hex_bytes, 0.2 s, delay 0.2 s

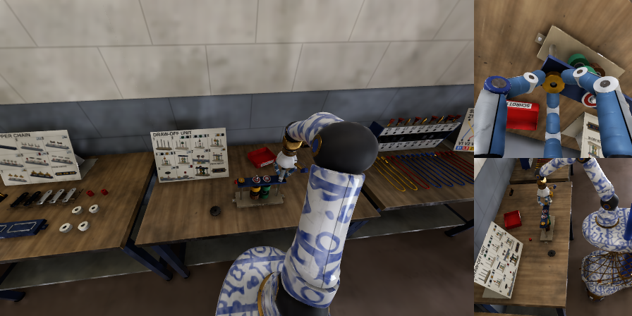R 216 580 499, 0 100 0, -100 0 -10, 23, tips 0 -19 145, 18 10 146, -16 9 146. Base. Camera 1621, 0 68 73, 100 0 0

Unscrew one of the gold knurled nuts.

8008008007FF80335EF24800800800800800800800800800800800800
